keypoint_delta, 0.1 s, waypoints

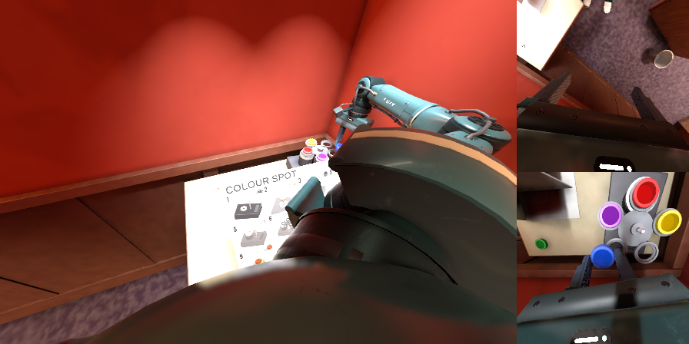R 329 394 555, -10 99 -8, -49 3 87, 40. L -417 94 52, 0 100 0, -64 0 -77, 110. Base. Head -50 44. Camera 583, 0 70 72, 100 0 0

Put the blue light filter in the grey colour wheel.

R492513521483501536521499468 B500500500 E502500
